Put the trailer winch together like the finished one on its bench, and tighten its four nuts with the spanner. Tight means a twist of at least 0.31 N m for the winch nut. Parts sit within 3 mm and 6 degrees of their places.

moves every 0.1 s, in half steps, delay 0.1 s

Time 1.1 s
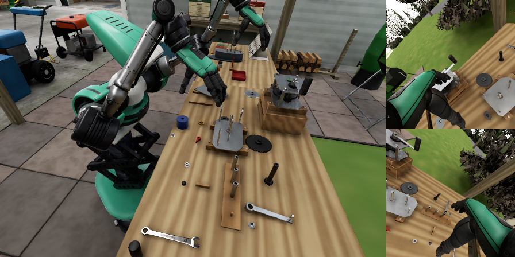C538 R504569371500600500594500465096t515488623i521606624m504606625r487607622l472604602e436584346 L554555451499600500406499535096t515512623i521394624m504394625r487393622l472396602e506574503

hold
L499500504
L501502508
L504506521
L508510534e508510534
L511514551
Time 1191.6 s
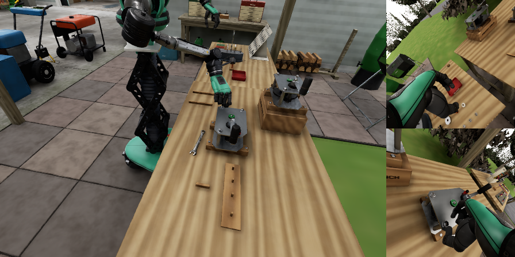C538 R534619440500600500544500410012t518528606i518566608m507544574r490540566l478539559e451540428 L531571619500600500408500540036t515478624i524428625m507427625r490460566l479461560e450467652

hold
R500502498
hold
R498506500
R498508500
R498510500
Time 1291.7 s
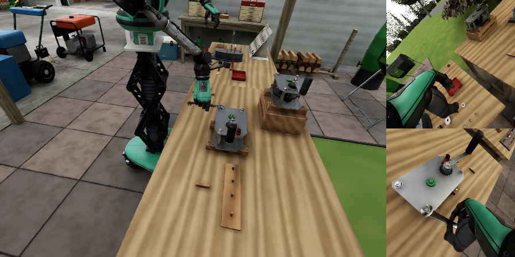C538 R517622441513592538497538408002t518534606i519557607m506545563r490543556l478542551e447517427 L531571619500600500408500540036t515478624i524428625m507427625r490460566l479461560e450467652

R501500514500520502500
R501500514500520502500
R502498513500518500500
R502500513500518500500
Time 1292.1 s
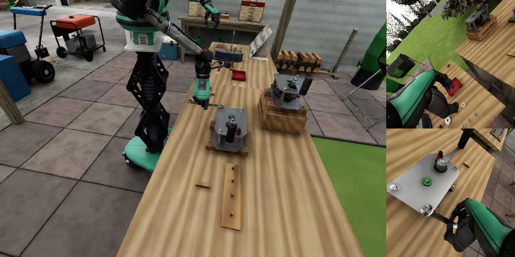C538 R517622444517592535484538409002t518534606i519557607m506545563r490543556l478542551e447520427 L531571619500600500408500540036t515478624i524428625m507427625r490460566l479461560e450467652

R502500513500518500500
R503500515500520500500
R503498515500520500500
R504498513500518500500
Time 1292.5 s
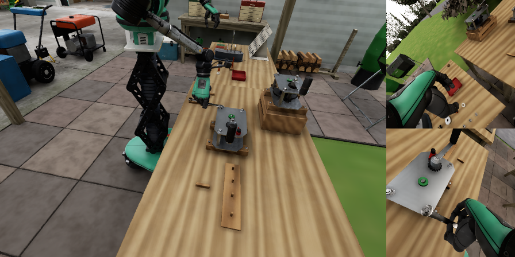C538 R518622446521592533474538411001t518534606i519557607m506545563r490543556l478542551e448523427 L531571619500600500408500540036t515478624i524428625m507427625r490460566l479461560e450467652

R504500513500518500500
R506500513500518500500
R505500515500518500500
R506500513500518500500
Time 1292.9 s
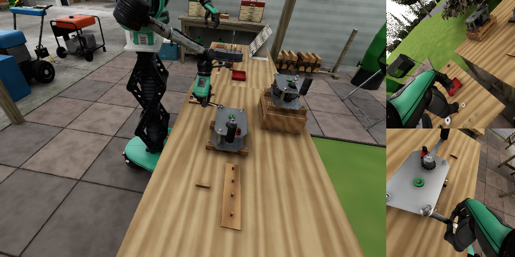C538 R519622448526592529461538416001t518535606i519557607m506545563r490543556l478542551e448529427 L531571619500600500408500540036t515478624i524428625m507427625r490460566l479461560e450467652

R506500513500520500500
R506498513500520500500
R508498514500518500500
R508500514500518500500
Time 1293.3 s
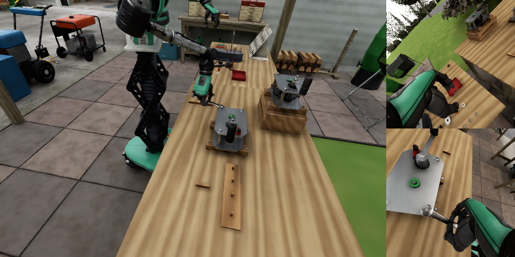C538 R520622450530592526451538422001t518535606i519557607m506545563r490543556l478542551e449533427 L531571619500600500408500540036t515478624i524428625m507427625r490460566l479461560e450467652

R508500512500518500500
R508500512500520500500
R510500512500520500500
R510500512500518500500e504538509
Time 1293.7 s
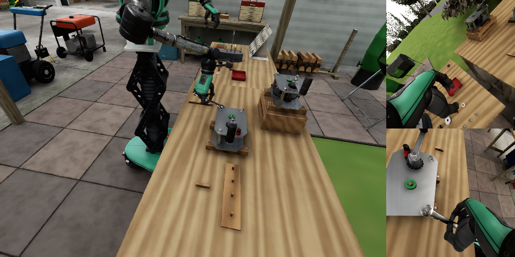C538 R522622452533592521440538430001t518535606i518557607m506545563r490543556l478542551e450540428 L531571619500600500408500540036t515478624i524428625m507427625r490460566l479461560e450467652

R510498512500518500500e500548510
R514500513500518500500e495566517
R514502513500518500500e489590528
R511498508500520500500t499502500e485592536
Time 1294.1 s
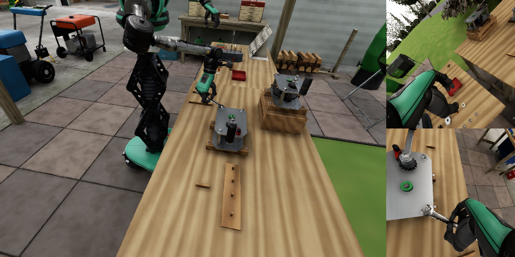C538 R524622454535592517431538438000t519538604i518557608m506545563r490543556l478542551e449552432 L531571619500600500408500540036t515478624i524428625m507427625r490460566l479461560e450467652

R507502505500520500500m500499501r500500501l501500501e489584539
R511502508500520500500t499499501i501496498m500499502l501499501e497574538
R513500508500518500500r500500502e504568543
R511500508500516500500e505554538
